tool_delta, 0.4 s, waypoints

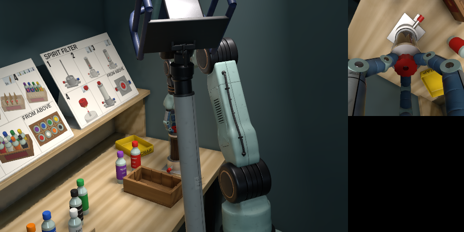R 3 690 1537, 0 100 -1, -96 0 28, 27, tips 0 -22 146, 18 11 146, -19 10 146. Base. Camera 871, 0 38 92, 100 1 0

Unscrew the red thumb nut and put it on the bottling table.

R500500498500500398485t500516492i478486487m522488487 B500500500
